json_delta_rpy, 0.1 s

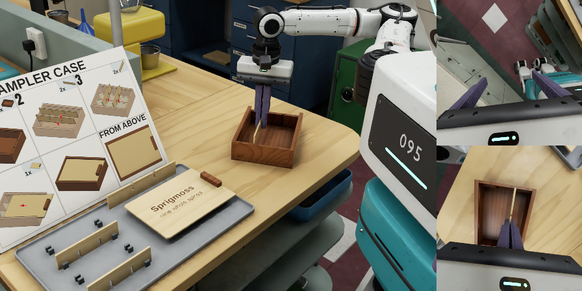R 169 -539 62, 0 0 -100, 88 -47 0, 3. L 248 278 331, 0 0 -100, 0 -100 0, 128. Base. Camera 526 456 638, -20 -83 -53, -97 23 1

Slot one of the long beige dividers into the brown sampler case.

{"right": {"position": {"x": -0.2, "y": 0.0, "z": -6.4}, "grip": 0.00}}
